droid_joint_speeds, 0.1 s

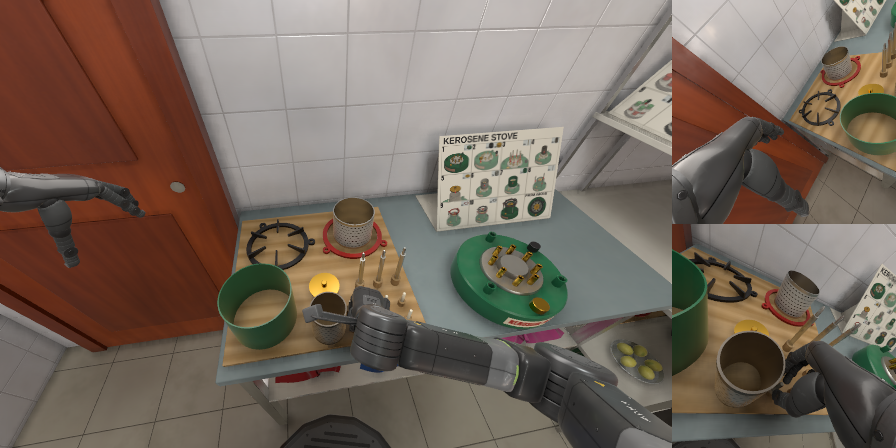R joints 38 23 -76 125 7 -101 89, 334 -10 65, 2 14 -99, 99 -12 0, 15, tips 15 32 124, 24 61 125, 6 62 125, -10 40 66, -21 39 60. L joints -1 67 39 123 83 -96 7, 332 417 313, 1 0 -100, -97 26 -1, 96, tips 15 12 123, 21 -106 124, 4 -106 125, -13 -107 122, -28 -104 102. Torso joints 387. Base. Head 5 45. Camera 71 10 632, 70 6 -71, 9 -100 0

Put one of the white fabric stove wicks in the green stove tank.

[0.00, 0.00, 0.00, 0.00, 0.00, 0.00, 0.00, 0.88, 0.000, 0.032, 0.000, 0.000, -0.032, -0.001, 0.000, -0.021, 0.002, 0.000, 0.000, 0.000, 0.000, 0.000, 0.000, 0.00, 0.00, 0.00, 0.00, 0.00, 0.00, 0.00, 0.00, 0.000, 0.000, 0.000, 0.000, 0.000, 0.000, 0.000, 0.000, 0.000, 0.000, 0.000, 0.000, 0.000, 0.000, 0.000, 0.000, 0.000, 0.000, 0.00, 0.00, 0.00]
